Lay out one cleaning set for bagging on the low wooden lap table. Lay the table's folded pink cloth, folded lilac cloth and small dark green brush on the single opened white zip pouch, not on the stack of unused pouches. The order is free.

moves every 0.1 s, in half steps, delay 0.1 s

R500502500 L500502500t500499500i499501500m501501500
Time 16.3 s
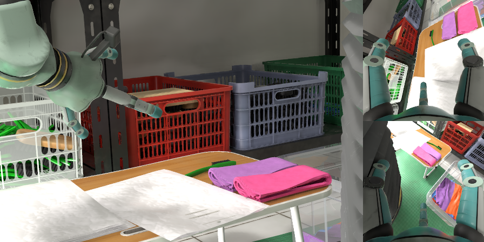C511 R615535470419546538552525581142t500418647i571541647m429541647e696504387 L471534485544540580581520445142t500582647i571459647m429459647e442441432

L513510506499504502500t500497501i496502502m504502502
L531520520498510506500t500490503i487508504m513508504
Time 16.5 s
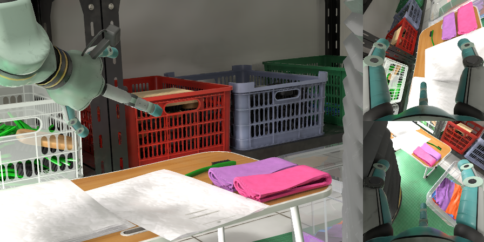C511 R615535470419546538552525581142t500418647i571541647m429541647e696504386 L472534484544540580581521445142t500581647i570460647m430460647e442441432

R497506501 L556532537499518508500t500495500i496502500m504502500
R497506503 L578542553497524512500t500497499
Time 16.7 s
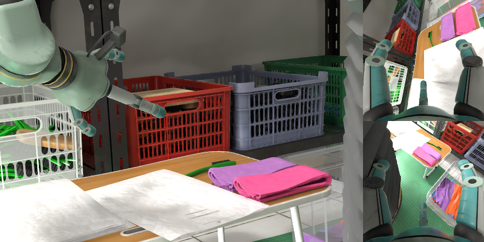C511 R615535470419545538552525581142t500418647i571541647m429541647e696504387 L475535486546541579579522442134t500576648i564463649m436463649e442442432

L592548559498528514500t500497499
L598550561497530516500t500495502i492505502m508504502
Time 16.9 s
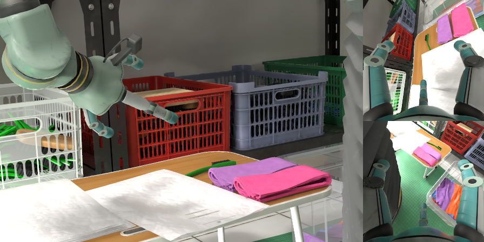C511 R615535470419546538552525581142t500418647i571541647m429541647e696504387 L482538491550543575574524437133t500575647i565463648m435463648e442445432

L600550560495532517500t500499499i498501499m502501499
L602550561495532517500t500497499i492505499m508505499
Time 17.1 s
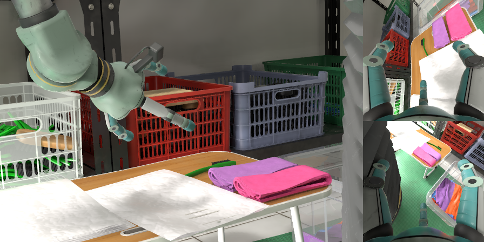C511 R614535470419546538552525581142t500418647i571541647m429541647e696504387 L491542496554546570567527430127t500572648i562464648m438464648e443449433

L604550562495532517500t500492498i495503498m505503498
L604550562497532518500t500490499i492504499m508505499
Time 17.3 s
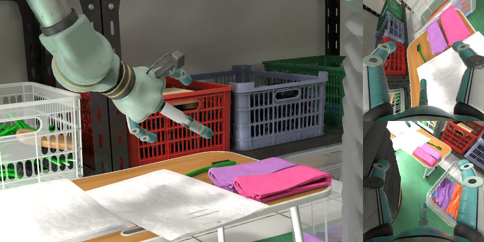C511 R615535470419546538552525581142t500418647i571541647m429541647e696504387 L500546501559550564558529424122t500571647i559466647m441466647e445455435

L602550561497532518500t500491500i491505500m509505500
L602550561497532518500t500493500i496503500m504503500
